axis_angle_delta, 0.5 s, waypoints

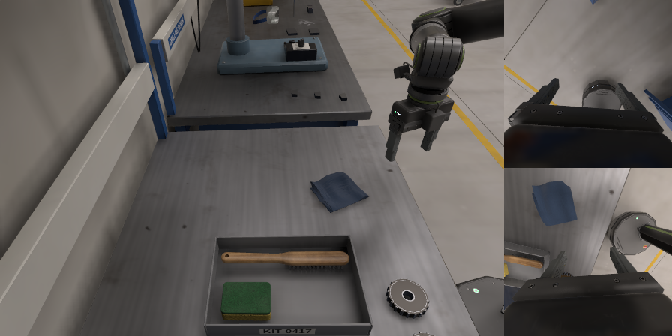R 370 -449 1081, 0 0 -100, -91 41 0, 83. L 641 234 950, 0 0 -100, 0 -100 0, 110. Camera 1010 -242 1547, -50 -57 -65, -72 69 -5

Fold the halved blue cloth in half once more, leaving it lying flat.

right position: 0.0 0.8 0.7; rotation: 0.92 0.33 0.19 0.3; gripper: 8.9
left position: 0.0 0.0 0.0
